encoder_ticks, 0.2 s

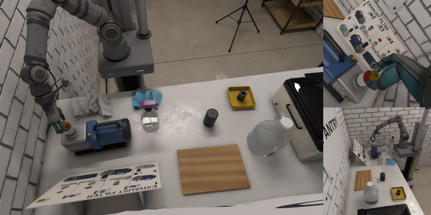R joints 82 36 58 101 -11 30 -38, 492 -213 228, -1 -2 -100, 99 16 -1, 38, tips 13 14 104, 18 64 105, 3 64 105. Torso joints 594. Base. Camera 882 142 923, -51 6 -86, 14 99 -2
2979,2457,2711,3202,1928,2388,1612,38,13,14,104,18,64,105,3,64,105,594,0,0,2048

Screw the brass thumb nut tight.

3008,2556,2768,3130,1914,2497,1456,28,13,19,104,18,59,105,3,59,105,594,0,0,2048
